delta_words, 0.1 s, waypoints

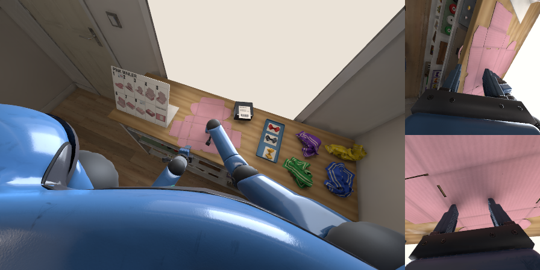R 74 864 476, 7 93 35, -98 0 20, 70. L -84 798 312, 13 77 63, 15 -64 75, 50. Camera 883, 0 88 47, 100 0 0

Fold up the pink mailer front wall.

R left 3 down 8 near 24 tipnear 1 open 1 L near 1 tipaway 0
